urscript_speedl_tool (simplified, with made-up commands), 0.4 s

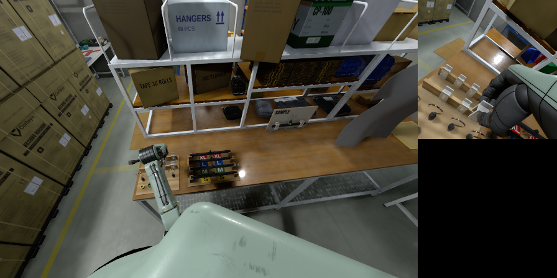R -284 724 466, -1 100 1, -12 -1 99, 17, tips 19 35 148, 31 71 150, 8 72 150, -13 50 67. Base. Head -69 49. Camera 911, 0 75 66, 100 0 0

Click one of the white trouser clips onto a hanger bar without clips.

speedl(in_tool([-0.220, -0.072, -0.004, 0.00, 0.00, 0.00]), a=5)
rq_move(250)
set_thumb([0.000, 0.000, 0.000])
set_index([0.000, 0.000, 0.000])
set_middle([0.000, 0.000, 0.000])
set_ring([0.000, 0.000, 0.000])
set_base([0.000, 0.000, 0.000])
set_head([0.00, 0.00])
